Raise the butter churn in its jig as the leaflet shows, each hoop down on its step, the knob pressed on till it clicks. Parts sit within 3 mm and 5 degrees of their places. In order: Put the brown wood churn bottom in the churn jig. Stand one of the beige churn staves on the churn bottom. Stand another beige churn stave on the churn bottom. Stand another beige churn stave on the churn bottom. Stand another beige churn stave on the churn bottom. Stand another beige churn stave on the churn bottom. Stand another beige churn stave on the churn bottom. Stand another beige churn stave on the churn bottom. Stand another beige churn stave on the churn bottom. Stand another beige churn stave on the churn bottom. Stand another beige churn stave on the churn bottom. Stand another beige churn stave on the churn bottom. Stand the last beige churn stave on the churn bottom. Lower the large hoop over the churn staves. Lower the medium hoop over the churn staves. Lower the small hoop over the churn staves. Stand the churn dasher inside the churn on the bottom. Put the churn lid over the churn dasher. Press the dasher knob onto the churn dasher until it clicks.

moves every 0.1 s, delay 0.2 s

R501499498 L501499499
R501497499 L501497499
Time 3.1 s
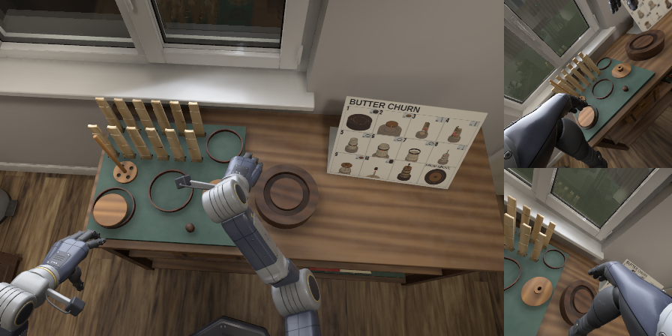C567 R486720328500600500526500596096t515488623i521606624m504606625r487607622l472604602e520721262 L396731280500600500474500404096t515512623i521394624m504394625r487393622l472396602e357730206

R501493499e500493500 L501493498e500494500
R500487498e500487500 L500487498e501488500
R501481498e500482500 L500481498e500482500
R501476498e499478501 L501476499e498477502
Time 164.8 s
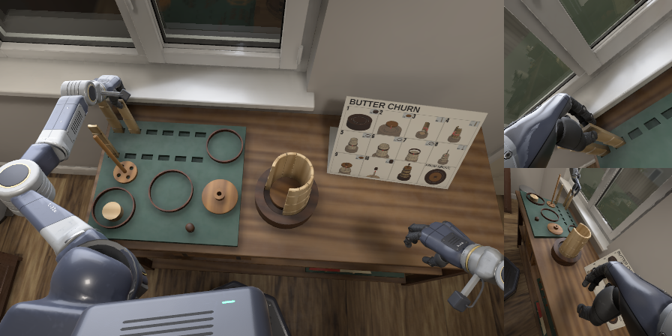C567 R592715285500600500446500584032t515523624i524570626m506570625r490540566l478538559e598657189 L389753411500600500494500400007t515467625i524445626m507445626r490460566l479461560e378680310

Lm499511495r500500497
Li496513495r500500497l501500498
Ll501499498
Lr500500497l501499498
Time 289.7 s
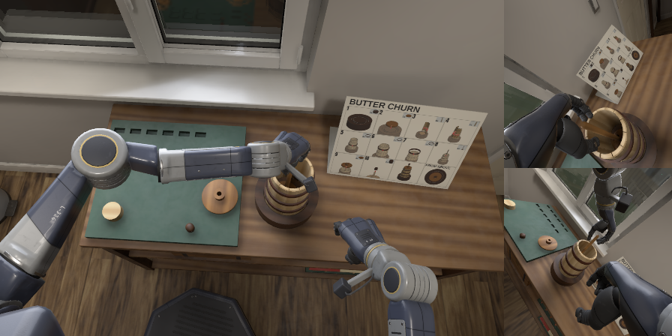C567 R548715289500600501468499595028t515517624i515577625m506544574r490540566l479539559e556663187 L521721342500600500438500422036t515479625i524428625m507427626r490460566l479461560e427654315

hold
Lt500495500i500504500m500505500
Lt500494500m500506500
Li500504500
Lt500495500i500504500m500506500
Lt500495500i500504500m500506500
Li500504500m500506500
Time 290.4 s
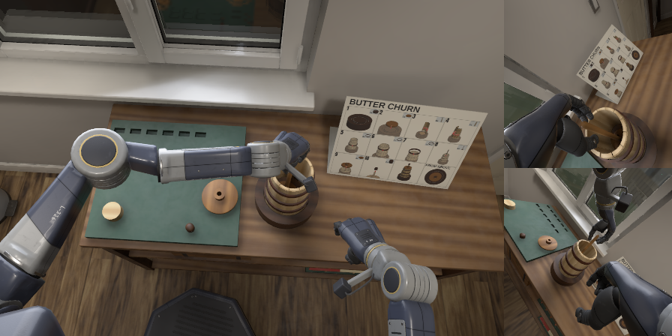C567 R548715289500600501468499595028t515517624i515577625m506544574r490540566l479539559e556663187 L521721342500600500438500422027t515474625i524432625m507432626r490460566l479461560e427654315

Lt500495500i500504500m500506500
Lt500495500i500504500m500506500
Lt500495500i500505500m500506500
Lt500495500i500505500m500506500
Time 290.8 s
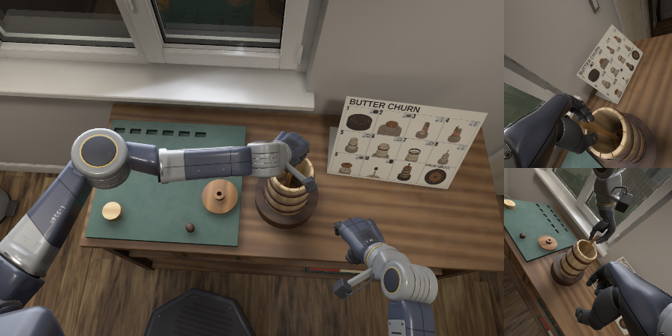C567 R548715289500600501468499595028t515517624i515577625m506544574r490540566l479539559e556663187 L521721342500600500438500422016t515469625i524436625m507439626r490460566l479461560e427654315

Li500505500m500502499
Lt499500499i500505500
Lt500496499i500501500m500503499
Lt500491497i499502498m499505498r500500498l500499498
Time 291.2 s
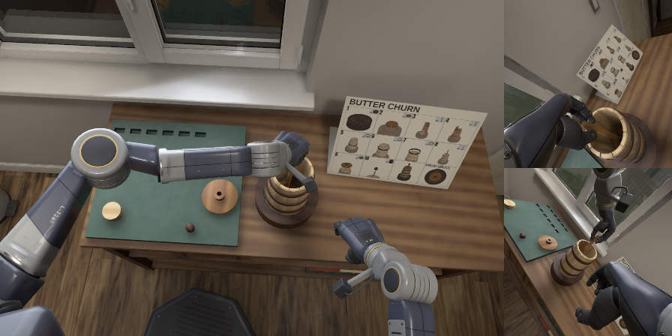C567 R548715289500600501468499595028t515517624i515577625m506544574r490540566l479539559e556663187 L521721342500600500438500422007t516465625i524441626m507445626r490460566l479461560e427654315

Lt501491498i499501499m499504499r500500497l500500497
Li499503499
Lm500503499r500500497l500500497
Li499505498r500500497
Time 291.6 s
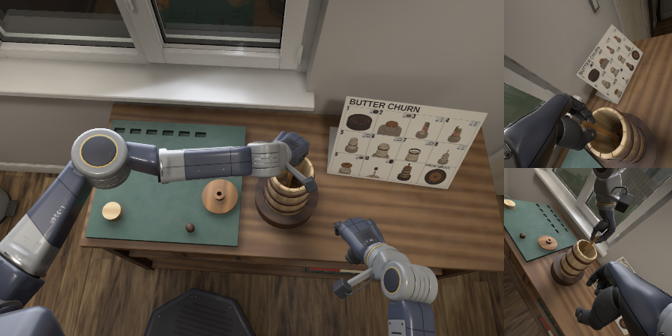C567 R548715289500600501468499595028t515517624i515577625m506544574r490540566l479539559e556663187 L521721342500600500438500422005t515463624i524441625m506446625r490460564l479461558e427654315

Ll501499498
hold
Lm500502500r500499498l500499498
hold
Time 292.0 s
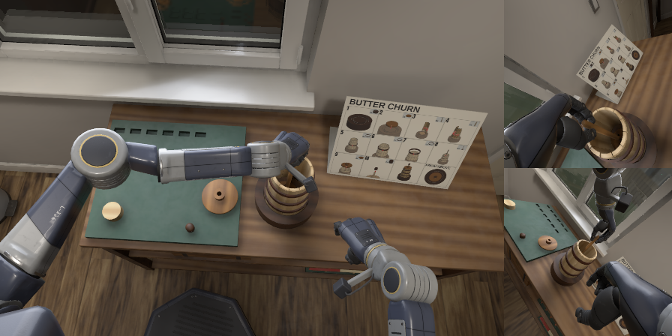C567 R548715289500600501468499595028t515517624i515577625m506544574r490540566l479539559e556663187 L521721342500600500438500422004t515463624i524441625m506447625r490460561l479461555e427654315

hold
hold
L498498499
hold
L499497499
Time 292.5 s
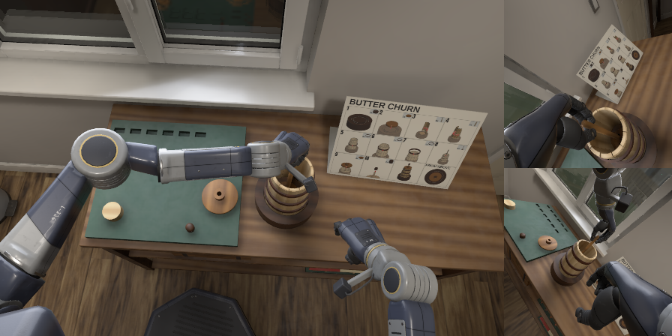C567 R548715289500600501468499595028t515517624i515577625m506544574r490540566l479539559e556663187 L521721342500600500438500422004t515463624i524441625m506447626r490459559l479460553e427654315

L499497499
hold
L498498499
L498498500
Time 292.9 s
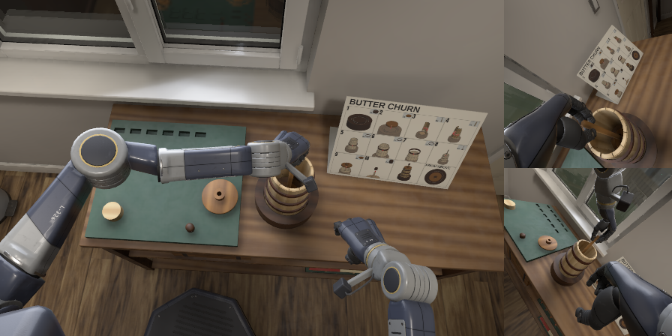C567 R548715289500600501468499595028t515517624i515577625m506544574r490540566l479539559e556663187 L521721342500600500438500422004t515463624i524441625m506447626r490459559l479460553e427654315

hold
L499500500
L500500500
L500499500
